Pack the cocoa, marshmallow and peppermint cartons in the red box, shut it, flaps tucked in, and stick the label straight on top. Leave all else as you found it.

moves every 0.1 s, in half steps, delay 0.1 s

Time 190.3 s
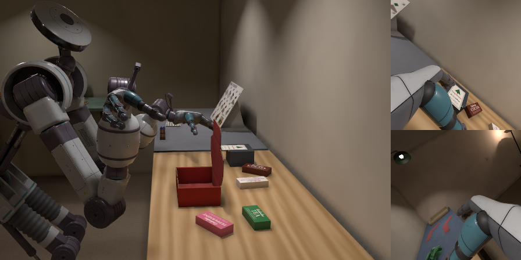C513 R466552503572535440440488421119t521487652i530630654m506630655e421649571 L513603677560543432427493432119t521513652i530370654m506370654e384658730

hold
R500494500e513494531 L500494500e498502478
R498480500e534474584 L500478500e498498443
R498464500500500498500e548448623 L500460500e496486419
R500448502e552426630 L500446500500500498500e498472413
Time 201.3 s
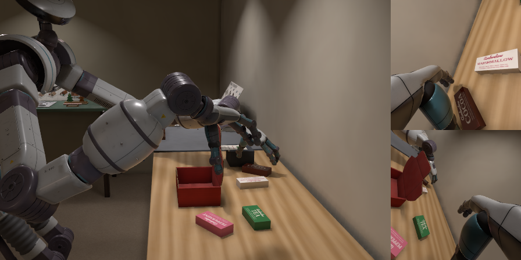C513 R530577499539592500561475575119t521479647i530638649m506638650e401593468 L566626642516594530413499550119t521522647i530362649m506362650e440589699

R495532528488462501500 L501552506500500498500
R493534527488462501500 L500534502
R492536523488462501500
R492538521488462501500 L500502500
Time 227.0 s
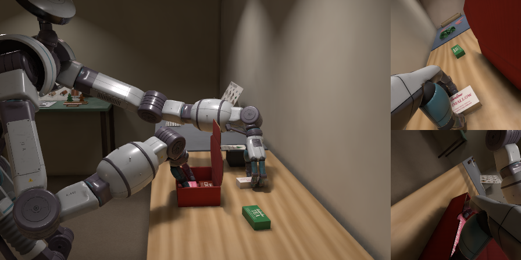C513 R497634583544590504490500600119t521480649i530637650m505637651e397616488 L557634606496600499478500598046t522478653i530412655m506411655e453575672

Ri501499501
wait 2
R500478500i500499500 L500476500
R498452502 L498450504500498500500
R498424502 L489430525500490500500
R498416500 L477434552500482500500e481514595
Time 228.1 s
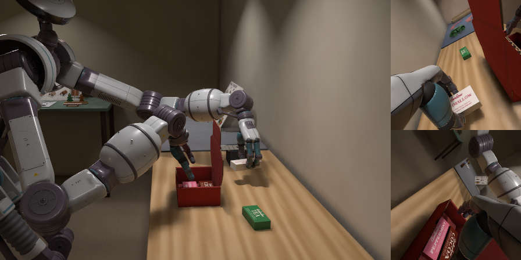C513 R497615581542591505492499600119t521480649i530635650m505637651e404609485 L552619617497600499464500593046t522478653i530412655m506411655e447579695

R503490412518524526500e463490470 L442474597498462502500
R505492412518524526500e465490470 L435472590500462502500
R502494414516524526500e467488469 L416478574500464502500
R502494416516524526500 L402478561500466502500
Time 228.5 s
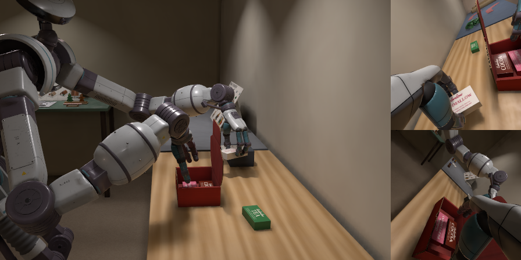C513 R497610567528595510507487599119t521480649i530635650m505637651e398607479 L541614637498600498441500581046t522478653i530412655m506411655e433584718

R502492416515524528500 L392484540500468502500
R504492414517524528500 L389486523500468502500
R504492414518524526500 L390492499500466502500
R505492412516524526500 L391496481500464502500
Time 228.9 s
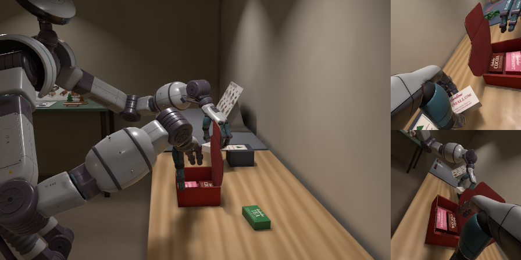C513 R496608550513597518526479594119t521480649i530635650m505637651e392604473 L522609648499600497423501564046t522478653i530412655m506411655e417588736

R504492414516524526500 L399498460502462502500
R506496416516524526500 L409500447502460502500
R509498427516522526500 L420502432502460502500
R516496437516522526500 L431502423502460502500
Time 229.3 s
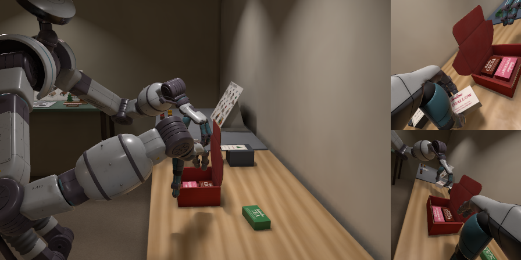C513 R497606532498595531548473584119t521480649i530635650m505637651e387602469 L499608642500600496408501539046t522478653i530412655m506411655e408594739

R528496457516524526500 L453504407502464502500e542538418
R539500474518524526500 L475504391502466502500e561534395
R553502495518524526500 L500504381502470502500e572528377
R561504512518524526500 L516506377502474502500e571522368
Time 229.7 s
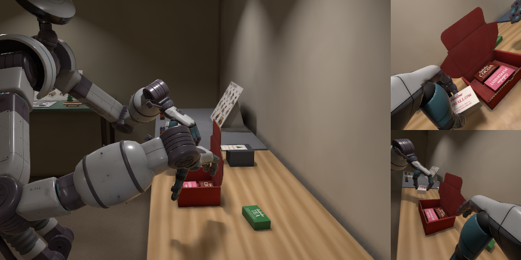C513 R501605522487589543565474572119t521480649i530635650m505637651e389600469 L488609625500600496401501513046t522478653i530412655m506411655e414602724

R570504527516524526500 L526506376502478500500e567514368
R575504536516524524500 L528508380502480500500e559506371
R574504539516524524500 L533512387502484500500e559486395
R573504537518524524500 L536520399500488500500e565456428
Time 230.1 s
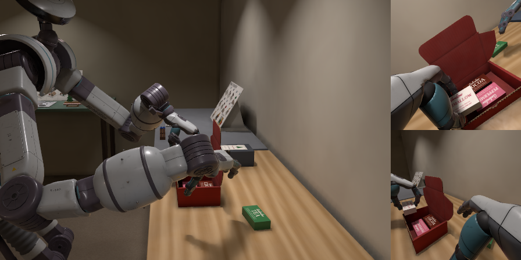C513 R514606527479580556580481557119t521480649i530635650m505637651e399601474 L492610601500600496400500496046t522478653i530412655m506411655e427606699

R571504537518526524500 L536522423500492498500e558444462
R571506537516526524500 L529522451e535464475
R571502539516524522500 L518512476
R567502537516522522500
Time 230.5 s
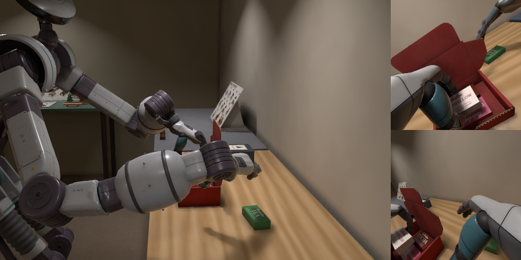C513 R528606534476568569591490541119t521480649i530635650m505637651e410602482 L499614585500600497401500490046t522478653i530412655m506411655e437597688

R555502530512520517500
R540500520507514513500
R521500512503508506500
hold
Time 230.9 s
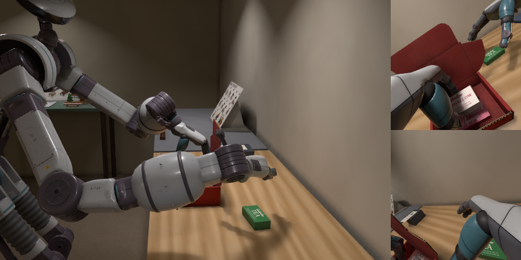C513 R539606541476558578596500529119t521480649i530635650m505637651e418603488 L500615584500600497400500490046t522478653i530412655m506411655e438597687

hold
hold
hold
Rt500504502i500497502m500496502 L502518500
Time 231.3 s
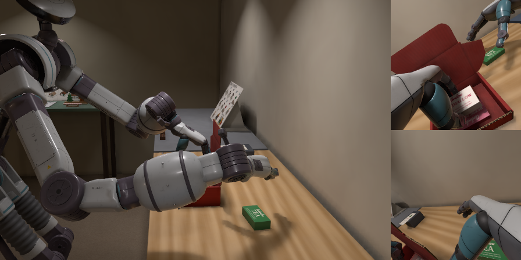C513 R540606541477557579596500528119t521480649i530635650m505637651e418603489 L500614584500600497400500490046t522478653i530412655m506411655e437597687

Rt500507503i499494503m500492503 L504536498
Rt500510504i499491504m500489503 L504550500
Rt500510503i500489503m500488502 L504546500
Rt500508502i500490502m500489501 L502540502e489512507
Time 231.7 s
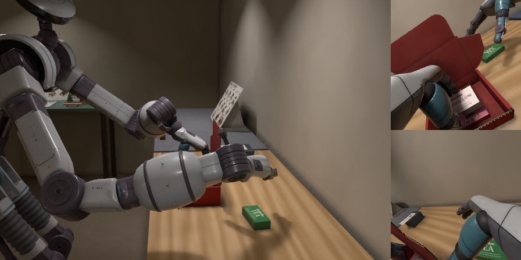C513 R540606541477558579596500528119t521486651i530630653m506630654e418603488 L500620584500600497400500490046t522478653i530412655m506411655e436600687

Rt500506501i500491500m500490500 L500530500e493506505
Ri500492500m500490500 L500516500
Rt500504500i500491500m500489500
Rt500506500i500490500m500489500
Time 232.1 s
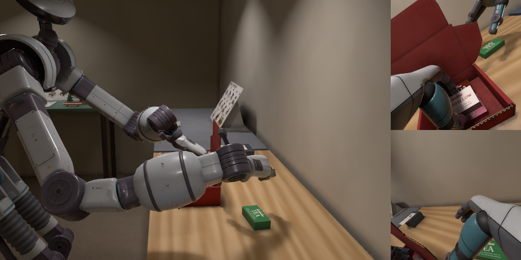C513 R540606541477558579596500528103t522494653i530618655m506618655e418603488 L501627584500600497400500490046t522478653i530412655m506412655e434601688

Rt500509500i500489500m500489500
Rt500510500i500490500m500489500
R500502504t500511500i500490500m500488500
R496506522t500510500i500490500m500488500
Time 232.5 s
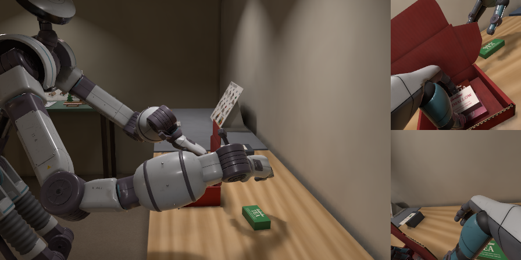C513 R540606541477558579596500528079t522504654i530605655m506603655e418603488 L501627584500600497400500490046t522478653i530412655m506412655e434602688

R492514541t500510500i500489500m500495500
R485518553500502500500t500510500i500495500m500495500
R479516548t500510500i500495500
R475508530500498498500t500510500
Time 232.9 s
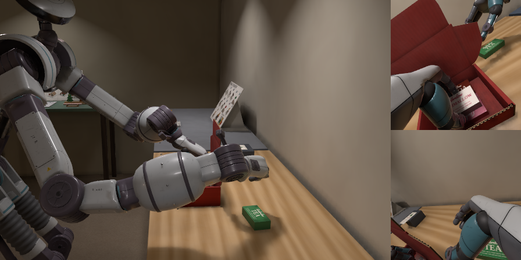C513 R539608548478558579596500527056t522516654i530593655m506593655e416606490 L501627584500600497400500490046t522478653i530412655m506412655e434602688

R475502510t500502499i500495499m500498499
R480498500502494500500t500508499i500492499m500496499
R482500498502492502500t500502500i501500500m500500499
R484500500500488500500i500503500m500501500
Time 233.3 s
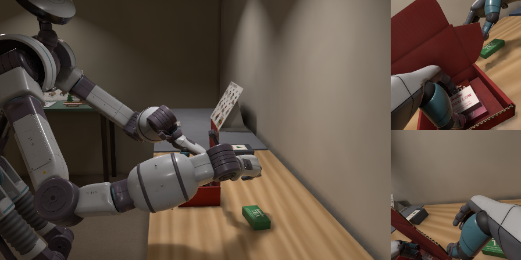C513 R535609552477558578596499528045t521524653i530589654m506590654e413608490 L501627584500600497400500490046t521478653i530412655m506412655e434602688

R484500502500488500500
R481500504500488500500i500502500
R480500504500488500500t500497500
R479500506500488500500t501497500
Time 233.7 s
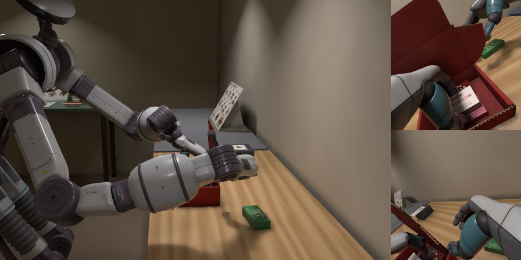C513 R531609552471558577593499535042t521528653i530590654m506590654e413607490 L500627584500600497400500490046t521478653i530412655m506412655e434602688

R479500508500488502500t501496500
R479500512500488502500
R478500516500486500500
R478500520500488500500t502497501
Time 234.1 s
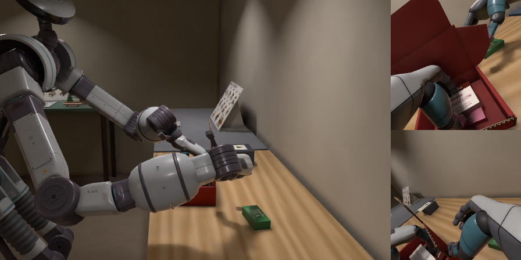C513 R526609553464558573590500544043t520527653i530590654m506590654e414607489 L500627584501600497400500490046t521478653i530412655m506412655e434602688

R478502524500488500500
R477502530
R479502534t503497501
R483502532
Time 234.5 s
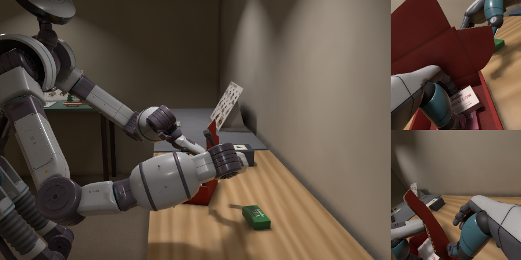C513 R522609557459558570586499551045t521525653i530590654m506590654e414608490 L500627584501600497400500490046t521478653i530412655m506412655e434602688

R489502531t502499500
R494500522
hold
hold
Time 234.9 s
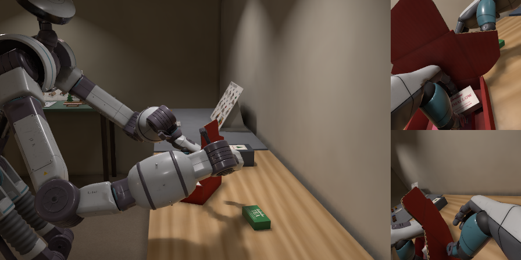C513 R519609563459558570586500551045t522525654i530590654m506590654e412609491 L500627584501600497400500490046t521478653i530412655m506412655e434602688

hold
R502500484500508500500
R501498468500516500500t501499500 L500500500
R497494449500522500500 L498492504
R490494441500526500500t499501500 L493486509
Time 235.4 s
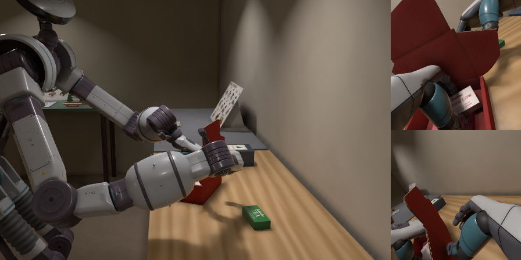C513 R519609561462558572588500547045t523525653i530590654m506590654e410610490 L500627584501600496400500490046t521479653i530412655m506412655e434602688

R483492428500530500500 L490486517
R473492425500530500500 L490494521t501482497m501507497
R462492436502530500500 L492498523
R454496457502530500500 L496500522
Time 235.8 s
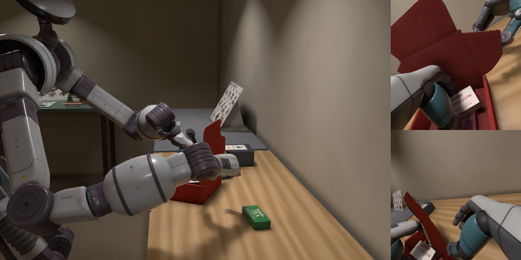C513 R517607548477558578596500529044t522526653i530590654m506590654e397610481 L499624587501600496400500490046t521478653i530412655m506412655e433602691

R445500483500528500500e405516483 L497500514
R443498502500526500500
R456500520500526500500
R477500532500526500500
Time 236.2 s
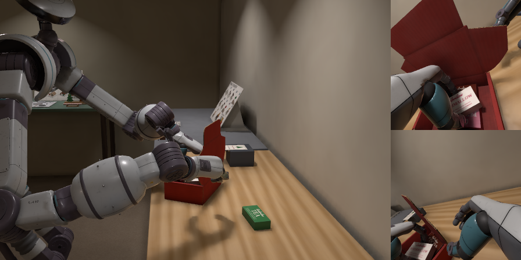C513 R507607543493558581600499509044t522526653i530590654m506590654e378612477 L498624590500600496400500490046t521479653i530412655m507412654e432602694

R500500544500524500500
R517500550502522500500
R531500535502518500500
R539500516500512500500
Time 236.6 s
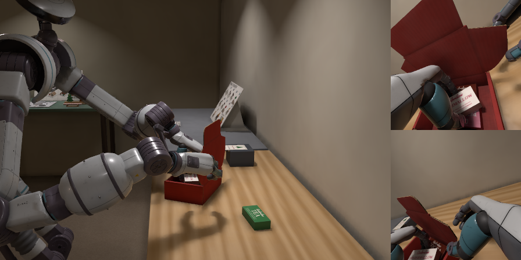C513 R506606550507558581600499492044t522526653i530590654m506590654e372616480 L498624590500600497400500490046t521479653i530412655m507412654e432602693

R542498500500504500500
R542500500500496500500
R542500502500492500500
R541500508500488500500
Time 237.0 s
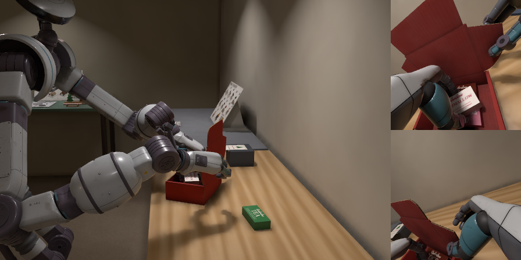C513 R514606552510557581599500488044t522525653i530590654m506590654e379617482 L498624590500600497400500490046t521479653i530412655m507412654e432602693

R539500510500488500500
R537502512498488500500t499501500
R531502509498488500500
R527500511500488500500
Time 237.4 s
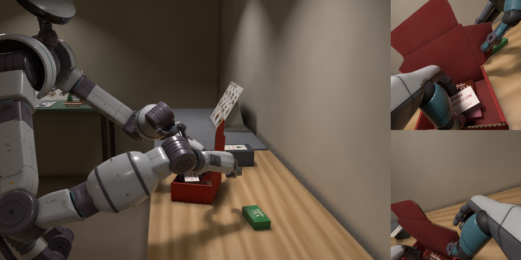C513 R521606554504557582600500495045t522525653i530590654m506590654e389615484 L498624590500600497400500490046t521478653i530412655m507412654e432602693

R525500509500488500500
R523500510500490500500
R521500508500490500500
R517500508500490498500
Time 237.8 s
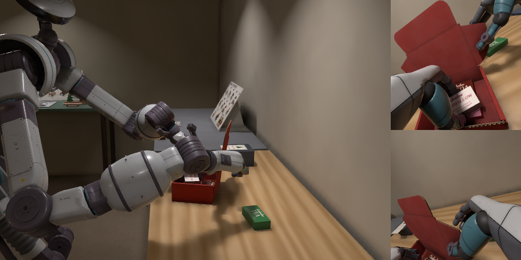C513 R527607556496558582600500505045t521525654i530590654m506590654e397613485 L498624590500600497400500490046t521478653i530412655m507412654e432602693

R503496490500490498500t501502499
R489494471500490500500t501503499
R491492447500488500500
R508494438500486500500
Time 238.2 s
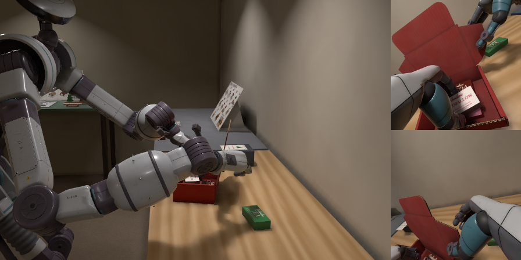C513 R528606555490558581599500512044t522525653i530590654m506590654e400612486 L498625590500600497400500490046t522478653i530412655m507412654e432602693

R542496458500484500500
R566500486500484500500t499501500
R567502509500486502500t499500500
R551502511498490500500t499499500
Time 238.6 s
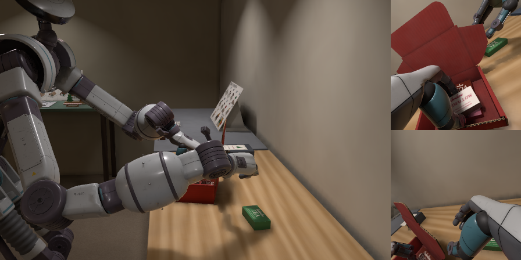C513 R533605546482557580597499523043t522527653i530590654m506590654e409607486 L498624590500600497400500490046t521479653i530412655m507412654e432602693

R525498507498496500500
L498498500
R500498498
hold
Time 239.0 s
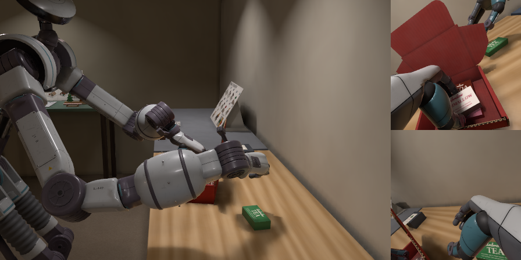C513 R540605548478557579596500527044t521526653i530590654m506590654e418604490 L498625590500600497400500490046t521479653i530412655m507412654e432602693

hold
hold
R487504505500508500500 L504498502500506500500
R475508510500516500500 L506498503500512500500
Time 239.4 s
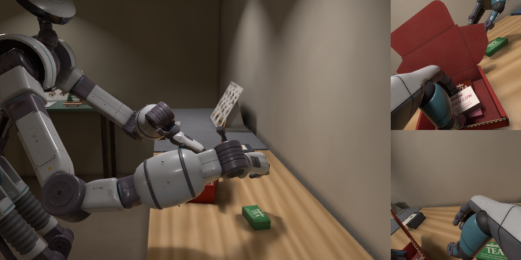C513 R540605548478558579596500527044t521526653i530590654m506590654e418604490 L498625590500600497400500490046t521479653i530412655m507412654e432602694

R464514515500522500500 L508498505500516500500
R462512516500524500500 L507500507498518500500t502482497m500507498
R466514515502522500500 L509500507498518500500
R473510511502518498500 L509500507498518500500e504486524
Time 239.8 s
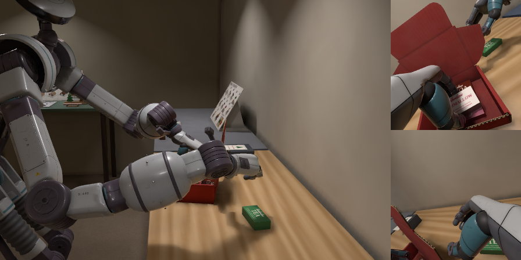C513 R535608550489558581599500514044t521526653i530590654m506590654e407609487 L499624591500600497400500500046t521479653i530412655m507412654e432600697

R485506509500510500500 L510502505500516500500
R494502503500504500500 L508508505500512500500
L504516500500508500500
L502520502
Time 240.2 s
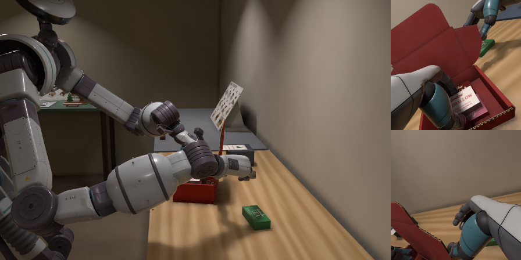C513 R532609552496558582600500505044t521526653i530590654m506590654e400612485 L501625592500600497401500511046t522479653i530412655m506412654e432598701

hold
L500508502
Rt501500501
hold
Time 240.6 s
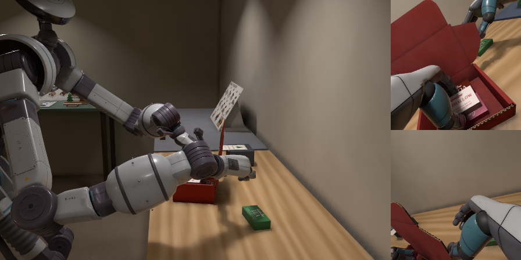C513 R531609552496557582600500505044t521526653i530590654m506590654e400612486 L501627592500600496401500513046t522479653i530412655m506412654e431599701

Rt501499501
Lt502478496i499513497
L500512500t502477496i499514497
R494502501t501500500 L500514500m500508498
R482502502500498500500
R476502504500496500500 Lt502478496
R478500504500494500500 Lm500507498
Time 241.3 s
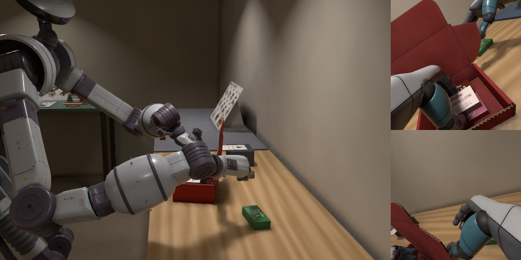C513 R530609552496557582600500505044t521526654i530590654m506590654e399612485 L501627592500600496401500513045t522478653i529413655m506412654e431599701

R481500504500492500500
R483500504500490500500
R483500504500488500500
R483500506500488502500t500497500
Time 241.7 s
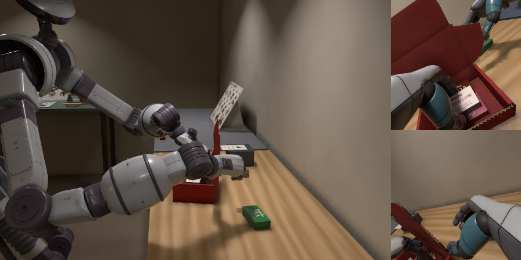C513 R525609553492558581599499511042t522528653i530590654m506590654e397612484 L501627592500600496401500513045t522478653i529413655m506412654e431599701

R483500508500488502500t500496500
R483502510500486500500
R483502512500486500500t501495500
R482502516500486500500t501494500
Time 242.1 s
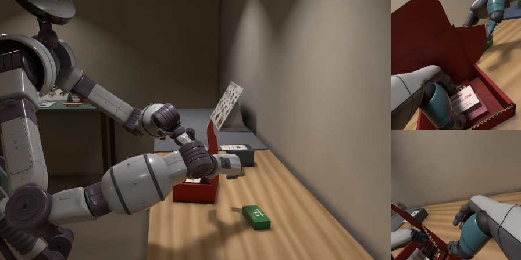C513 R521609554485558580598499519041t521529653i530590654m506590654e397612483 L501627592500600496401500513045t522478653i529413655m506412654e431599701

R482500522502486502500t501493500
R481502526502486502500t501492501
R483502530500490500500
R484502537500494500500t501494501
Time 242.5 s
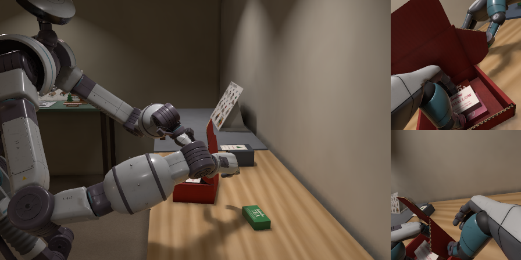C513 R517609558477557579596500528044t521526652i530590654m506590654e398612484 L501627592500600496401500513045t522478653i529413655m506412654e431599701

R488500541
R494500540t502498501
R497500530
Rt502501500
